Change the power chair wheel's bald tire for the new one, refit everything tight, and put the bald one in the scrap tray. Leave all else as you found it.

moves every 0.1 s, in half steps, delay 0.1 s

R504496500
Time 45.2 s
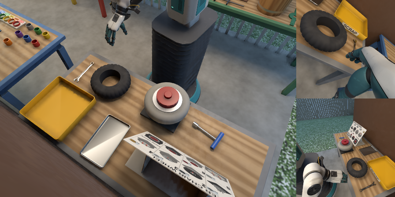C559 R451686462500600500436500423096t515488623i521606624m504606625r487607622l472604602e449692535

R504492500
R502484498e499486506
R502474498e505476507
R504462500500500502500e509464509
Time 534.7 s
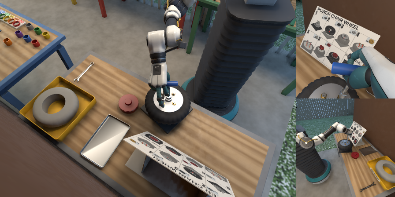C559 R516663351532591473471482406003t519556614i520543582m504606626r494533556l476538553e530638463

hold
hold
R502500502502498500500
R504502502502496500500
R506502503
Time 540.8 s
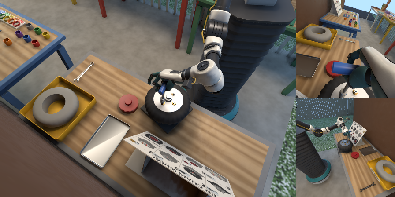C559 R507663354464590476419482556002t520558614i520544582m504606626r494533556l478539557e571643423

R505496494500444500500
R505496494500442500500
R507498495500442500500t503518488l500499499
R508498497500442500500l499498498
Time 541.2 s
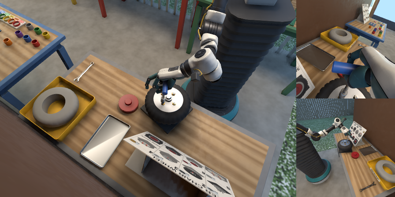C559 R508663352475590465404482522002t520558614i520545582m504606626r495533555l479538555e569651436

R510496497500444500500
R510494497500444500500t502518487l499498497
R510496497500444500500i499497500l501499497
R510496497500448500500l503500498
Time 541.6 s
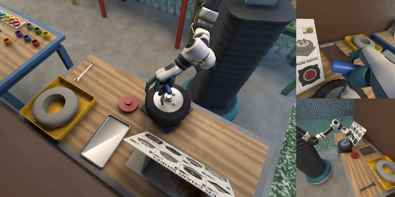C559 R510663351492590458404482480002t520558614i521545582m504606626r495533555l476536553e561654448

R506494499500466500500
hold
R504496502
hold
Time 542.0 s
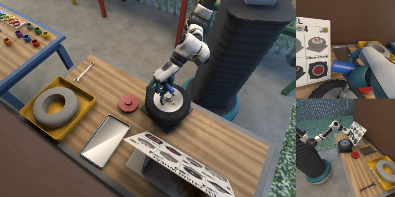C559 R511663351498590457408482466001t520559614i521545582m504606626r495533555l478537553e557654452

R504496502500498498500
R504500500503488494500
R506502501503480492500
R506502501503484494500
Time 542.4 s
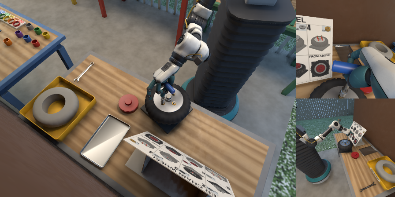C559 R512664350504591459410485458001t520559614i521545582m504606626r495533555l478537553e554653453

R504500502
R502498500
R504500500
hold
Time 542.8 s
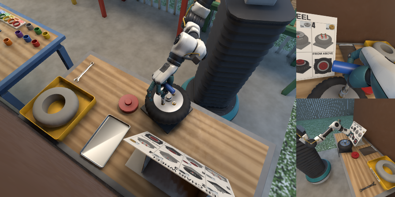C559 R512665350507591459411487456001t520559614i521545582m504606626r495533555l478537553e553653454

hold
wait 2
R502494502500502502500
hold
R502496502500502502500
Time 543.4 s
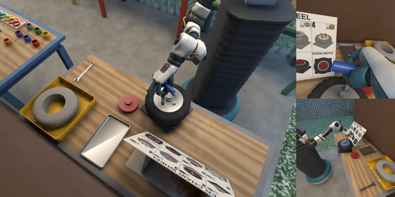C559 R512665350506591459411486456001t520559614i521545582m504606626r495533555l478537553e553653454

R500498500
R500502500
R502502500
R504502502
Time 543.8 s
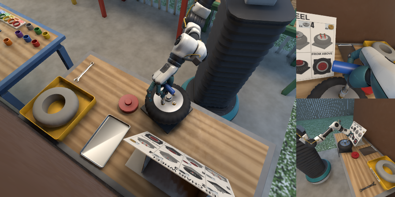C559 R511666350505591459411485457001t520559614i521545582m504606626r495533555l478537553e554653454

R504500502500502500500
R504504502500504500500
R504508500500506500500
hold
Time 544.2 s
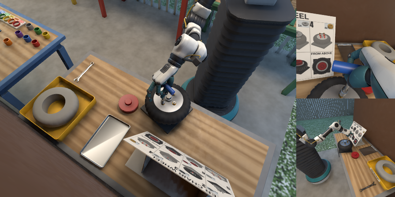C559 R512666351504591459410485459001t520559613i521545581m504606626r495533555l478537553e555654453

hold
R502508500
hold
R502506500
R504500500
R504494500500498500500
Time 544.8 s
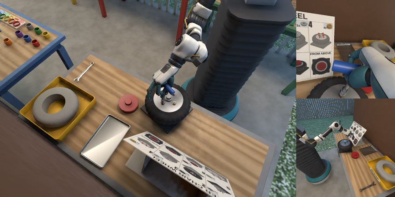C559 R512666351503591459410485460001t520559613i521545581m504606626r495533555l478537553e555654453

R504492500500496500500
R504492500500494500500
hold
R504496502498498500500
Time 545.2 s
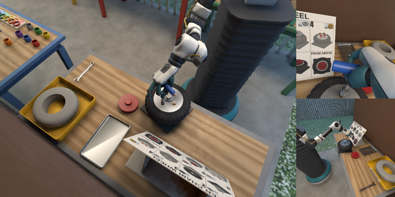C559 R512666350505591460411486457001t520559613i521545581m504606626r495533555l478536553e554653454

R504498502
R502502500
R500504500500504500500
R500506502500506500500
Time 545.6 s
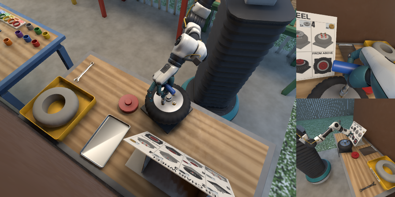C559 R512667350505591459411486457001t520559613i521545581m504606626r495533555l478536553e554654454

hold
Rt503517488l501502502
Rt503518487i499497500l501503503
R502496500l501503503
